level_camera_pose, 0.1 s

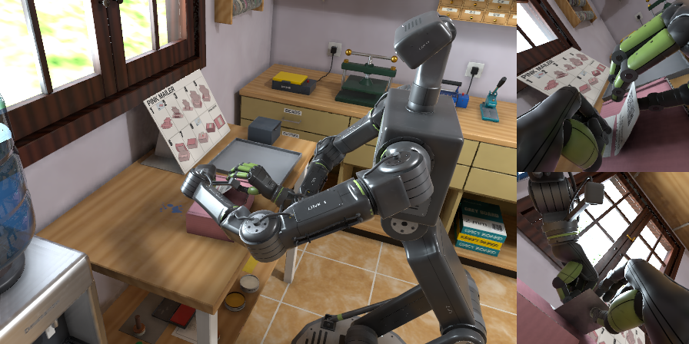R -45 697 1093, -86 29 43, -33 -94 -2, 16, tips 15 30 124, 22 61 125, 4 61 125, -13 62 122, -27 64 109. L -109 738 1110, 8 89 45, 5 44 -90, 0, tips 21 -44 80, 17 -46 124, 6 -44 74, -10 -40 66, -22 -39 60. Base. Camera 1644, 3 52 86, 100 -5 0
R489674523414529543467406498016t500500500i500500500m500500500r500500500l500500500 L473685528508589545505544410000t500500500i500500500m500500500r500500500l500500500 B500500500

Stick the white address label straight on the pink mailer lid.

R489674523414529543467406498046t500480499i499516500m500513500r500516500l500512500 Li499497501l500500501
